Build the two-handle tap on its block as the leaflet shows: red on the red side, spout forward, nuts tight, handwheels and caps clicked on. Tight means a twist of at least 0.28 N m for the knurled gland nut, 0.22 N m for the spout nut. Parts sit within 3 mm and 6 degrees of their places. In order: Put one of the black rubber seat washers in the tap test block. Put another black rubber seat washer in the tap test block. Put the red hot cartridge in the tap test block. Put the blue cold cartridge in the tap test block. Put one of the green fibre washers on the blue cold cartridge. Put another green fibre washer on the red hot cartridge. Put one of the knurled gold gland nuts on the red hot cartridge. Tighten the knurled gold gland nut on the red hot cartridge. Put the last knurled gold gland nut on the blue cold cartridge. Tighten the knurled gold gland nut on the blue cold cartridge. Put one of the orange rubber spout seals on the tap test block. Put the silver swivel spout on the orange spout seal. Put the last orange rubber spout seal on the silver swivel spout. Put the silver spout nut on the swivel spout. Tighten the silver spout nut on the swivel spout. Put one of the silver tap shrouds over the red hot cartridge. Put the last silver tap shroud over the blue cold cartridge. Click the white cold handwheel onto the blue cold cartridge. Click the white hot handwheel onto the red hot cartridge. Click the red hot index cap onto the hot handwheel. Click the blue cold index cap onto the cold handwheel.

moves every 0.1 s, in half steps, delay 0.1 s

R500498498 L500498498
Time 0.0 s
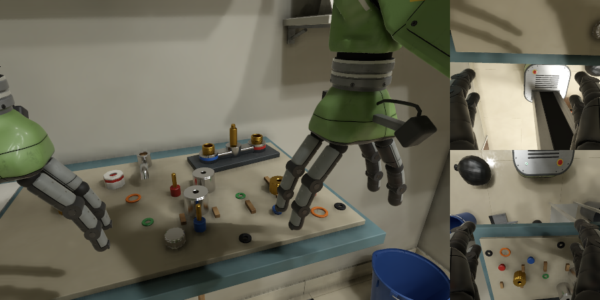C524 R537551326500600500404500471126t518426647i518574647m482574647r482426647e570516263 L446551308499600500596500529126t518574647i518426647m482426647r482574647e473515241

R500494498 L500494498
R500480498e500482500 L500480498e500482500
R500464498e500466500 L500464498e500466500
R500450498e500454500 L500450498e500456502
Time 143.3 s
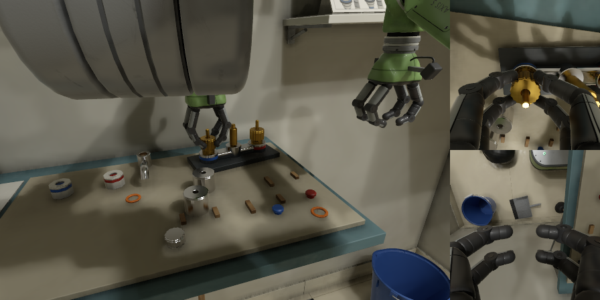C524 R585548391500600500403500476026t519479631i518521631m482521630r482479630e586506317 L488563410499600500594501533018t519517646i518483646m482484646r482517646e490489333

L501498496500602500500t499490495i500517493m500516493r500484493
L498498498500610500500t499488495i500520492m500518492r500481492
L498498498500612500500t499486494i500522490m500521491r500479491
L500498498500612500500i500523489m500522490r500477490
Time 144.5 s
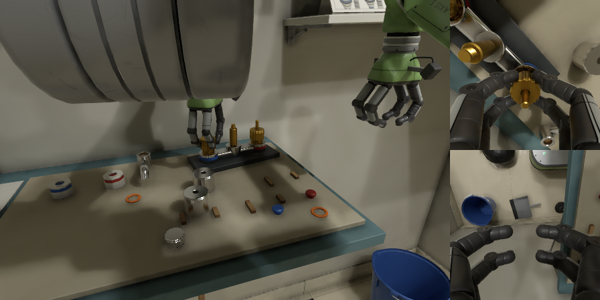C524 R585548391500600500403500476026t519479631i518521631m482521630r482479630e586506317 L487563410501600500456500410016t519516645i518484645m482485645r482516645e490498332

L501500496500612500500
L501500496500612500500
L499500496500612500500
L499500496500614500500
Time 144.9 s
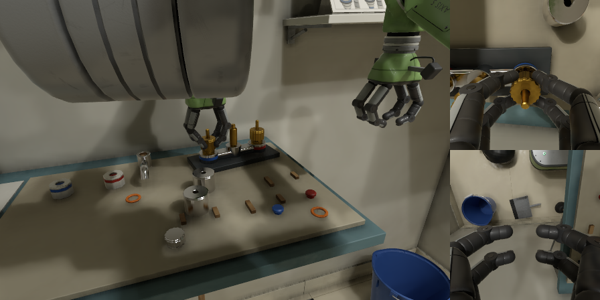C524 R585548391500600500403500476026t519479631i518521631m482521630r482479630e586506317 L487563410501600500404501471016t519516645i518484645m482485645r482516645e490501332

L499498496500612500500
L498498498500612502500
L498498498500612502500
L498498498500612500500
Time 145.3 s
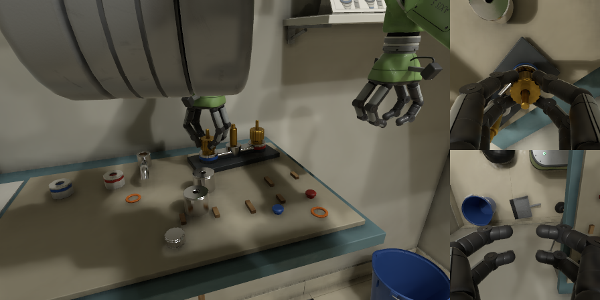C524 R585548391500600500403500476026t519479631i518521631m482521630r482479630e586506317 L487563410500600499414500551016t519516645i518484645m482485645r482516645e490504332

L498498498500612500500
L498500498500612500500
L498500498500610500500
L498500498500594500500t499486494i501523489m501522489r501478490
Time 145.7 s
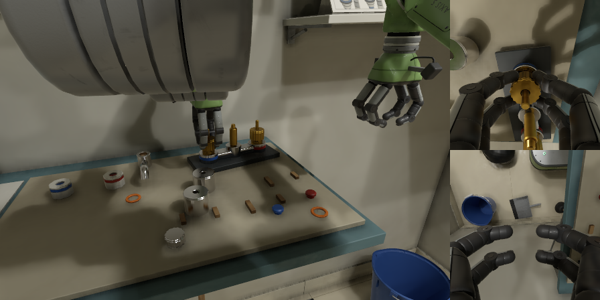C524 R585548391500600500403500476026t519479631i518521631m482521630r482479630e586506317 L487563410499600499480501598016t519516645i518484645m482485645r482516645e490506333

L498500498500572500500
L498500498500540500500i501523489m501522490r501478490
L498498498500514500500t499488495i501519491m501518492r501482492
Lt499490496i501517493m501515494r501484494
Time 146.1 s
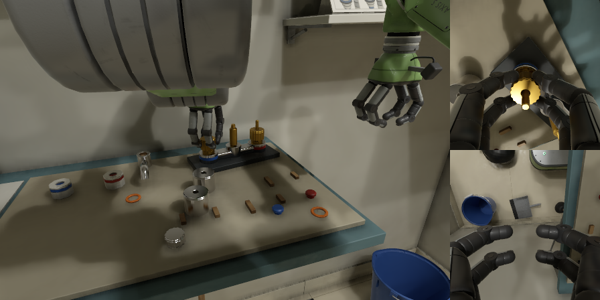C524 R585548391500600500403500476026t519479631i518521631m482521630r482479630e586506317 L488563410499600499532501595016t519516645i518484645m482485645r482516645e490508333

Lt499491497i501515494m501514494r501485495
Lt499493498i501512496m501511496r501489496
L498500498502498500500t500497499i500504499m500504499r500496499
L500500498502494500500t500500499i500499500m500499500r500500499
L498500500500490500500t500501500r500501500
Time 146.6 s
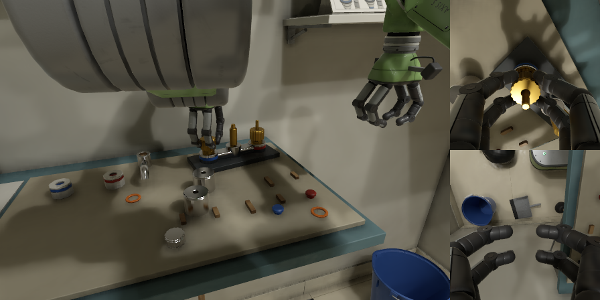C524 R585548391500600500403500476026t519479631i518521631m482521630r482479630e586506317 L488563410499600500533500594018t519517646i518484646m482484646r482517646e490508333

L498500500500482500500t500501500i500499500m500499500r500501500
L498498498500462500500t500502500i500498500m500498500r500502500
L498500498500440500500t500506500i500494500m500494500r500506500
L498500498500414500500t499507500i500491500m500492500r500508500
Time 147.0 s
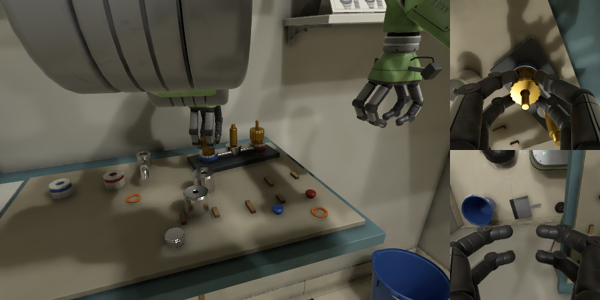C524 R585548391500600500403500476026t519479631i518521631m482521630r482479630e586506317 L487563410499600500518500598022t519519646i518482646m482481646r482519646e490507333

L500498498500396500500i500492500m500493500r500508500
L501498496500388500500i500496501m500496501r500504501
L501498496500386500500m500499501r500501501
L500498498500386500500i500501500
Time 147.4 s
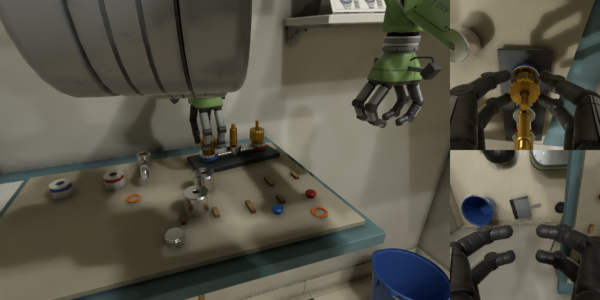C524 R585548391500600500403500476026t519479631i518521631m482521630r482479630e586506317 L487563410500600499449500586037t519526646i518473646m482474646r482527646e490505333

L500498498500386500500t500500501i500501500r500499500
L500498498500386500500
L500498498500386500500
L499498496500386500500
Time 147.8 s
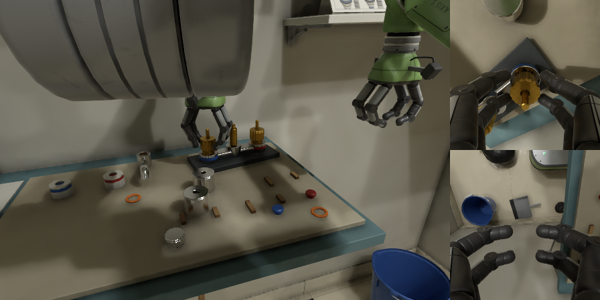C524 R585548391500600500403500476026t519479631i518521631m482521630r482479630e586506317 L487563410500600499402500519037t518526647i518473647m482473647r482527647e490501333

L499498496500386500500
L498498498500388500500e500490502
L498498498500388500500
L498498498500386500500
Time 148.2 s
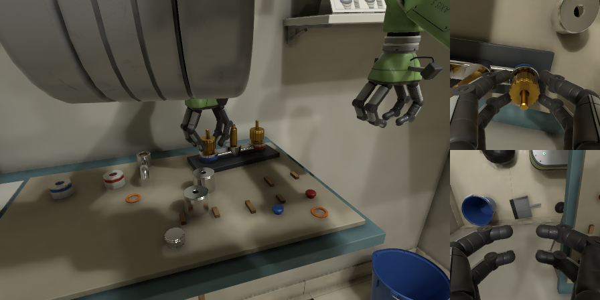C524 R585548391500600500403500476026t519479631i518521631m482521630r482479630e586506317 L487563409501600499420500439037t518526647i518474647m482474647r482527647e490498332

L500498498500386500500
L500498498500386500500
L500498498502386500500
L500498498502386500500
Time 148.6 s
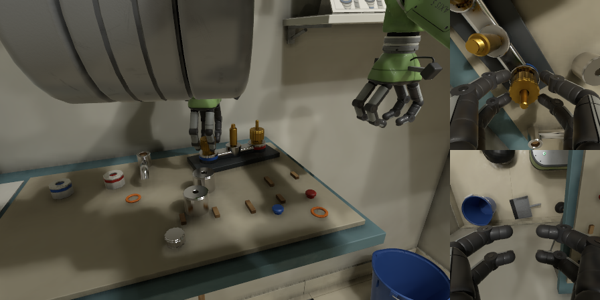C524 R585548391500600500403500476026t519479631i518521631m482521630r482479630e586506317 L487563409501600500492500400037t518526647i518474647m482474647r482527647e489494333

L500498498500386500500
L500498498500386500500
L498498498500386500500
L500498498500386500500
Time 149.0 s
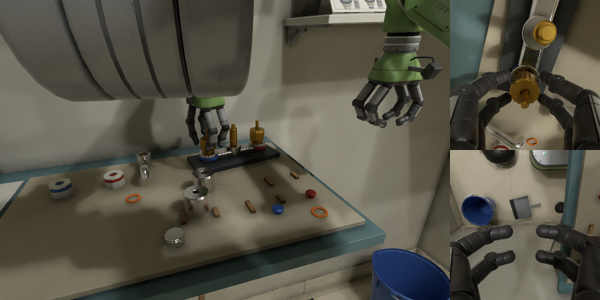C524 R585548391500600500403500476026t519479631i518521631m482521630r482479630e586506317 L488563410500600500569500428037t518526647i518474647m482474647r482527647e490490333

L500496498500386500500
L500496498500386500500
L498498498500390500500
L498498498500406500500
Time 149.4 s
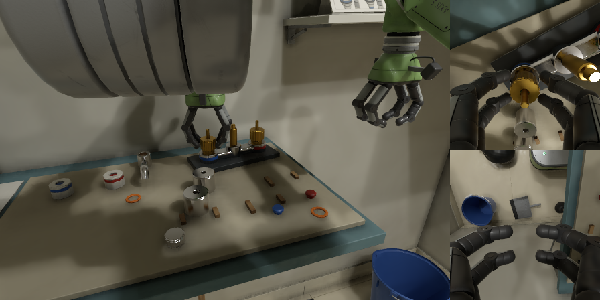C524 R585548391500600500403500476026t519479631i518521631m482521630r482479630e586506317 L488563410500600500600500504037t518526647i518474647m482474647r482527647e490488334

L501498496500428500500
L501500496500458500500
hold
hold
